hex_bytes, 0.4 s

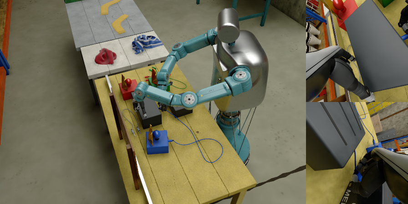R -24 1325 1237, -37 92 -12, 32 0 -95, 8, tips 18 30 107, 19 63 108, 7 44 69. L -152 1251 1141, 11 93 -35, 59 -34 -73, 71, tips 16 12 123, 15 -104 124, 7 -43 74. Base. Camera 2159, -4 71 70, 100 6 0

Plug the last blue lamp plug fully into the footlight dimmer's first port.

8098097FD800800800F2D7F78327FE7F77CB7FE7FD7FD81F80080080080080080043D800800800800800800800800800800800800
